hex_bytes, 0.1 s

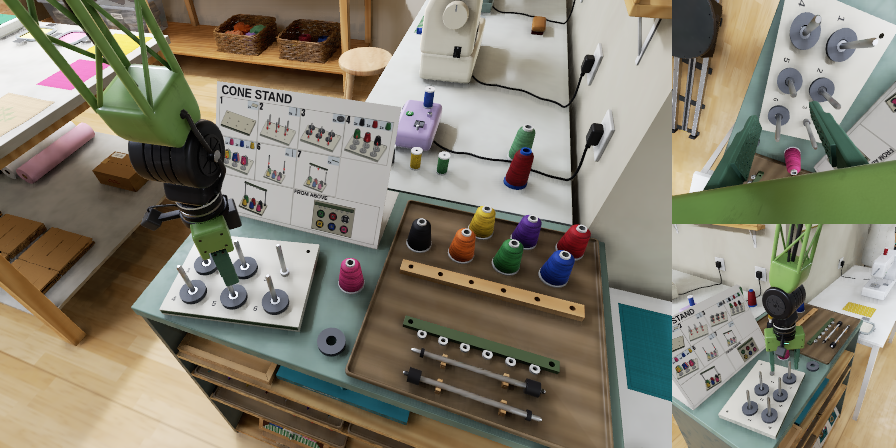R -219 540 419, 0 100 1, -36 0 93, 64. Camera 683, -4 73 68, 100 6 0

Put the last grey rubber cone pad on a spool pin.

74D76081281A802892639
